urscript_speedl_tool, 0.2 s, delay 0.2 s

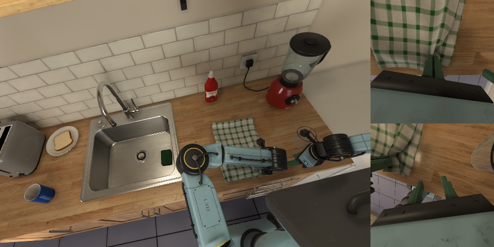R 384 799 264, -29 95 11, 76 16 63, 45. L 237 818 248, -1 98 21, 100 2 -3, 2. Camera 1773, -11 85 52, 99 13 0

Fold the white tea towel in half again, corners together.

speedl(in_tool([0.010, -0.028, 0.013, -0.14, 0.03, 0.14]), a=5) # right
rq_move(130) # right
speedl(in_tool([0.006, -0.027, -0.017, -0.08, 0.00, -0.02]), a=5) # left
rq_move(255) # left
